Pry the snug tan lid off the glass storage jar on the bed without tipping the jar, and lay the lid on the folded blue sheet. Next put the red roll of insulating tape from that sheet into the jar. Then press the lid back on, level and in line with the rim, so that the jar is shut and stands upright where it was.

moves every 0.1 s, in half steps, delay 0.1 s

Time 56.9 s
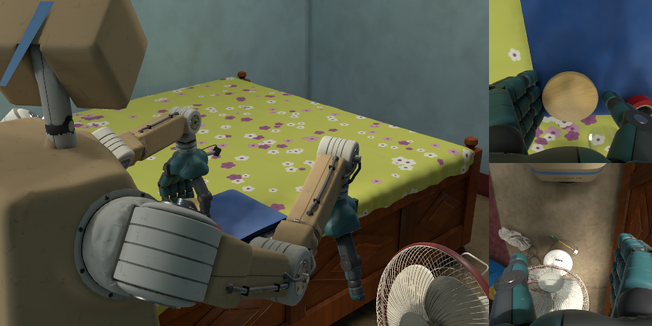C523 R538681531492599493439500579156t500404681i543593684m514593684r486593684l457593684e506637463 L453698644500600500562500422116t500574680i543431684m514431684r486431684l457431684e414625570

Lt500498500
Lt500498500
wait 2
L497478492
L497460492t500497500i500503500m500503500r500503500l500503500
L502444486t500491500i500508500m500508500r500508500l500508500
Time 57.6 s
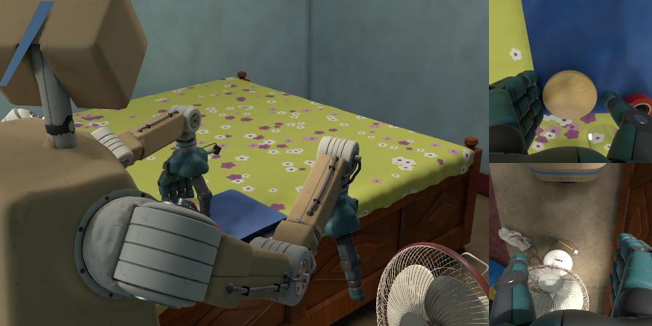C523 R538681531491599493439500579156t500404681i543593684m514593684r486593684l457593684e506637463 L452696644500600500562500422116t500573680i543431684m514431684r486431684l457431684e413625570

L510442473t500488500i500512500m500512500r500512500l500512500
L524460448500500500500t500488500i500512500m500512500r500512500l500512500
L533484423t500497500i500501500m500501500r500501500l500501500
L540496409500500500500t500489500i500504500m500504500r500504500l500504500
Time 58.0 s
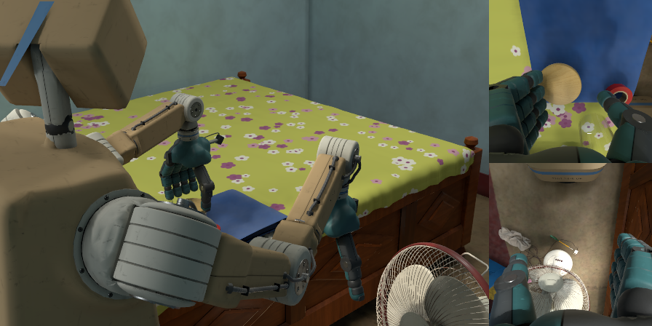C523 R538681531491599493439500579156t500404681i543593684m514593684r486593684l457593684e506637463 L456687636500600501562501422094t500563680i543443684m514443684r486443684l457443684e407628570

L541498408t500496500
L539500414498500501500t500494500i500503500m500503500r500503500l500503500
L534500428t500485499i500508500m500508500r500508500l500508500
L525498447t500497500i500501500m500501500r500501500l500501500
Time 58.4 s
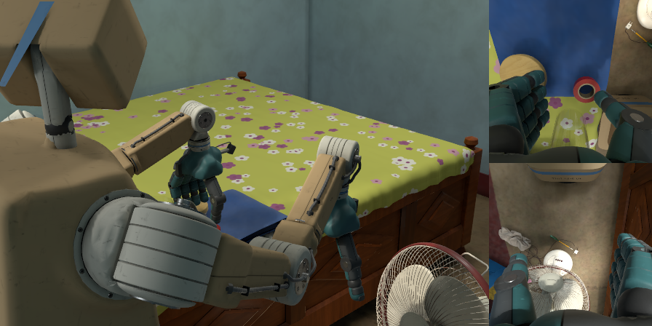C523 R538681531491599493439500579156t500404681i543593684m514593684r486593684l457593684e507637463 L465687616499600503562503422084t500556680i543446684m514446684r486446684l457446684e404640563

L516498464t500501500
L507498480
hold
hold
